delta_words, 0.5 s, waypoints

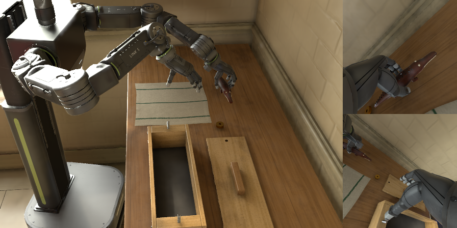R 37 667 992, 0 100 0, 99 0 -13, 81, tips 13 -10 103, 18 89 104, 3 89 105, -11 90 102, -24 88 86. L 214 833 1236, 0 100 1, -99 1 -12, 41, tips 13 -11 105, 18 -64 105, 3 -64 105, -11 -64 102, -23 -60 92. Base. Camera 893, 0 62 78, 100 0 0

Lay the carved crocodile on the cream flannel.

R right 0 tipaway 0 L left 96 up 17 near 84 cw 7 close 14t499483497i500508499m500505498r500502500l500500500
